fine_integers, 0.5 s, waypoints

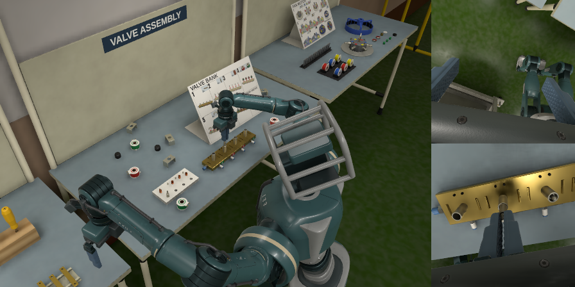R 482 -369 927, 0 1 -100, -22 -98 -1, 5. L 395 427 1188, 0 0 -100, 0 -100 0, 110. Base. Camera -115 796 2039, 36 -66 -66, -88 -48 0
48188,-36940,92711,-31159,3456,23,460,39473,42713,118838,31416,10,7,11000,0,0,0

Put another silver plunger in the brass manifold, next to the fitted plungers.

48281,-36893,92091,-31149,3648,40,0,39476,42692,118864,31416,10,9,11000,-4,-11,-2
